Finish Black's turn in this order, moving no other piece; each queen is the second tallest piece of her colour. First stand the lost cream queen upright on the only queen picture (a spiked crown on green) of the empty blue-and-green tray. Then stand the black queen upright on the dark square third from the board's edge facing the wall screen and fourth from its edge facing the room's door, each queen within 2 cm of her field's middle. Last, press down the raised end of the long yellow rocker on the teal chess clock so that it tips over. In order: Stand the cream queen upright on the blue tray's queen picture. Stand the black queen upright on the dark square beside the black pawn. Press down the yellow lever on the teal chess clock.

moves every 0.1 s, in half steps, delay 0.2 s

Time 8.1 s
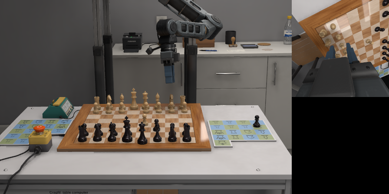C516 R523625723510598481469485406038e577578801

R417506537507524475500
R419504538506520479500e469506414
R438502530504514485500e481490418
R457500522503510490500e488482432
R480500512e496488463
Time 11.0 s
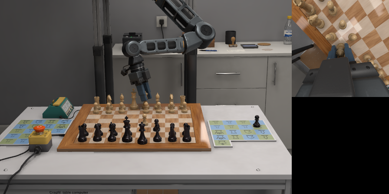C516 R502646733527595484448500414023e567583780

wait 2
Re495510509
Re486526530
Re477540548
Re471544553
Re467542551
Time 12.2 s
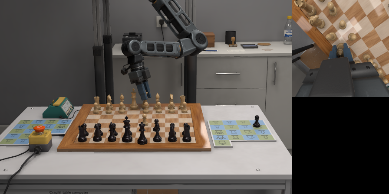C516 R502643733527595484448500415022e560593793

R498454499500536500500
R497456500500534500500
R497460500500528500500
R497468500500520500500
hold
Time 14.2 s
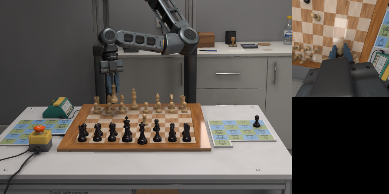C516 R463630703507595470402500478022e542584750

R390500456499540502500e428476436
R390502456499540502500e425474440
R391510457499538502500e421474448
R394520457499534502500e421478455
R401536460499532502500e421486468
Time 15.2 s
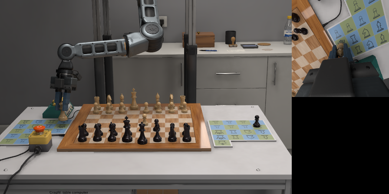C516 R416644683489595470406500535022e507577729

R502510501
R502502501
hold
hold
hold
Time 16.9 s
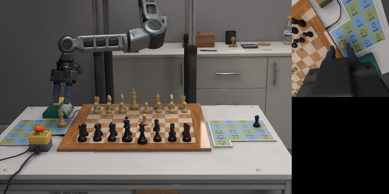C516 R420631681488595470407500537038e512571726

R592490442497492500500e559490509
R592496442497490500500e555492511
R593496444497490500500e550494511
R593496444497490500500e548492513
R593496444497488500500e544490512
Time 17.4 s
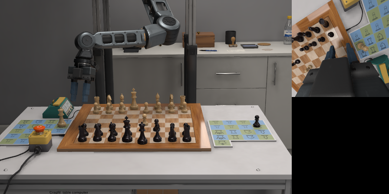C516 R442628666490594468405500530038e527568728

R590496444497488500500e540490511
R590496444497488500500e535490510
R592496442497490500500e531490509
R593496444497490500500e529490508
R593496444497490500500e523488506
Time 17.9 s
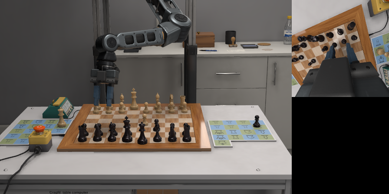C516 R466628650493593465402500520038e537566731

R593496444497490500500e520486503
R589496445497490500500e516486500
R584498449497492500500e511488499
R573496456497494500500e507488498
R554494467497496500500e504488495
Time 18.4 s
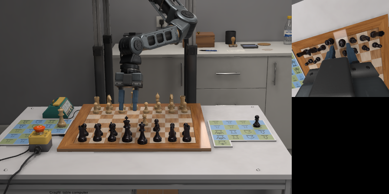C516 R490628635495593463401500512038e542563732

R535496479
R517496491498498499500
hold
R499496502
hold
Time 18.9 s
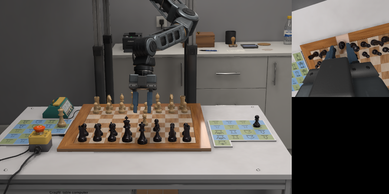C516 R499628630496592462400500510038e543561731

hold
hold
hold
R496496502
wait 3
R497512500
R497530498
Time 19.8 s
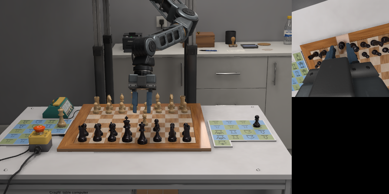C516 R498628630496592462400500510038e543561731

R495552496
R497562498
R497556500
R499544502500500500462
R500530503
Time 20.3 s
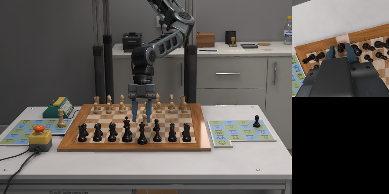C516 R498640629496592462400500510038e537566731

R499522504e489502494
R502508501e495496493
R500500500e495498496
hold
hold
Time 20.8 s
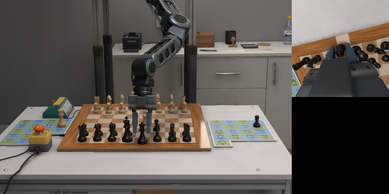C516 R498646629496592462400500510029e534567731

hold
hold
R499486502
R499476502
R500466503
R499462502
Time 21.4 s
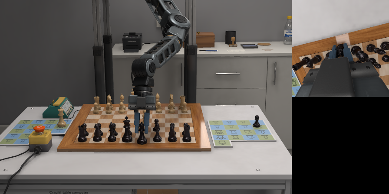C516 R498645629496592462401500510022e535567731

R499464502
R499470502503500500500
hold
R499490502500500500500
hold
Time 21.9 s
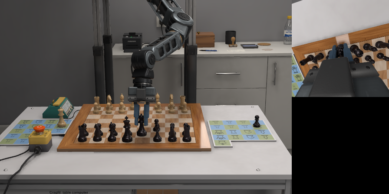C516 R498638629496593463400500510022e537564731

R499496502
R499498504
R499496517
R500496536
R502496558e544514535
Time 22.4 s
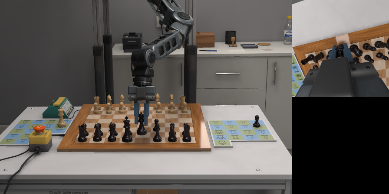C516 R498638630496593462400500510022e539565732

R502496575e554520548
R502498591e557526557
R503504599e552532567
R503510597e545532566
R500520587500500500500e531534560
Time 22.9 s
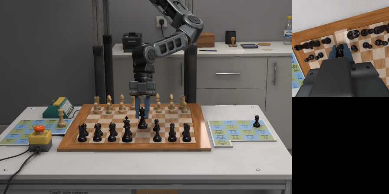C516 R499638650496592462400500510022e552571745

R501528560e516528544
R500532536e503520525
R500528516
R499520507500500497516
R499508502
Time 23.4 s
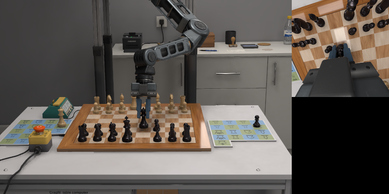C516 R499645663496592462400500510022e556577755

R499500502500500500500
hold
hold
hold
hold
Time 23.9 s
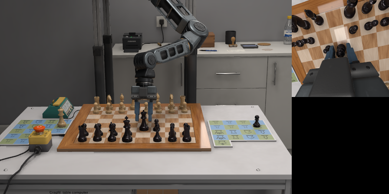C516 R499647663496592462400500510038e556578756

hold
R499476502
R499456502
R495432503
R485422509500502500500e516472487
R460430522500504500500e508478483
R433448536500506500500e494490482
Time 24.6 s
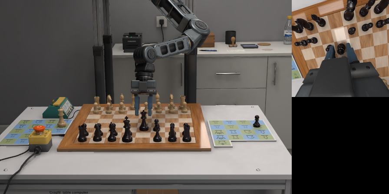C516 R498637664496592462400500510038e559574754

R410472549501510498500
R401486554501516498462
R393496558503520500500
R394498559503522500500e463510476
R394498559501524498500e460506471
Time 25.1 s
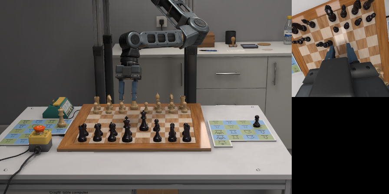C516 R479628674493593463402501519038e553575750

R394496559501526498500e455506470
R394496559503526500500e451508469
R394498559503528500500e446506468
R394498559502528501500e441506468
R393498561502528501500e435504469
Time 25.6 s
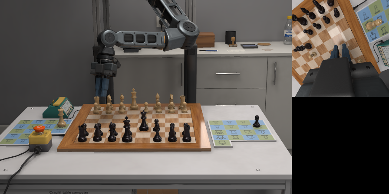C516 R451628689487593467408501540005e541577742

R396498561503526500500e431504468
R394498559501526498500e425504469
R396498558501524498500e420504472
R397500559502522501500e418504478
R405510555502518501500e422508486
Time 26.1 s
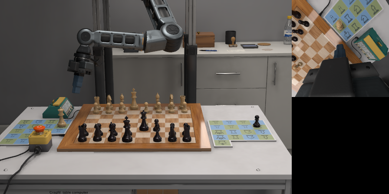C516 R424629705480594473421501561000e522578734

R419520548500514500500e429510493
R444524535500510500500
R469524519
R488516508
hold
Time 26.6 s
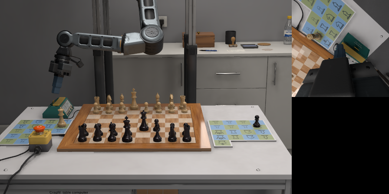C516 R404633716477594476430500571000e506580732

R502496501500502500500
R502496501
hold
hold
hold
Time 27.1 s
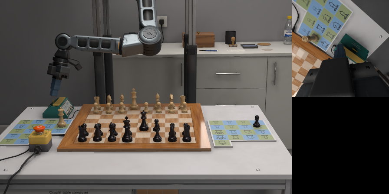C516 R403635717476594477430500572000e506580732

hold
R503496500
hold
R502498501
R500498503
hold
R500504503
R502516504
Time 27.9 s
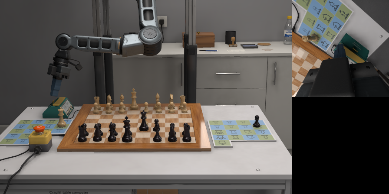C516 R403635716476594477430500572000e506581732

R502526504
R500530503500498500500
R499528504
R499520504
R500516503e502502501
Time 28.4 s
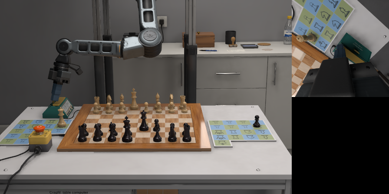C516 R403642717477594477430500571000e506583735

R502514501
R502510501
hold
hold
R502490501500500500540
R502470501500500500540
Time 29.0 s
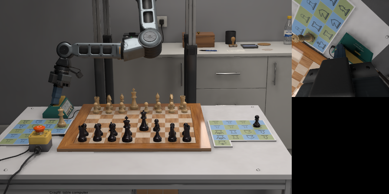C516 R403644717476594477430500571000e506584735

R503436505500500500540
R508414512500500500540e507470478
R518408519500500500540
R524416524500500500540
R521436522500500500540
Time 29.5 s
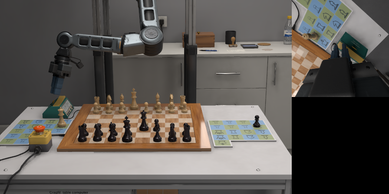C516 R405629719476594477430500571022e509579732

R515456517501500498540
R507478511501500498540
R502490504500500500540
R500496503500500500536
hold
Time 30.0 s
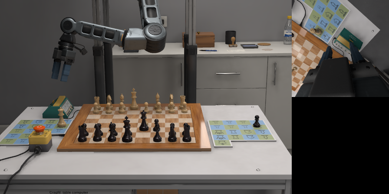C516 R409619722476594477430499571067e511577730

R499498502
hold
hold
hold
hold
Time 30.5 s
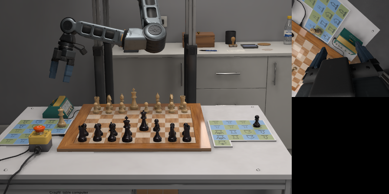C516 R408619722477595477430500571094e511577730

hold
hold
hold
hold
hold
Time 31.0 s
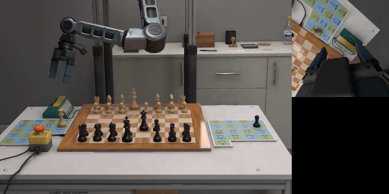C516 R408619722477595477430500571094e511577730

hold
hold
hold
hold
hold
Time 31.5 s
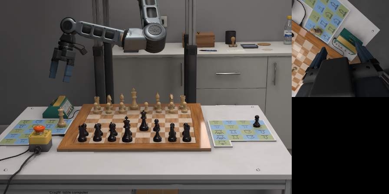C516 R408619722477595477430500571094e511577730

done
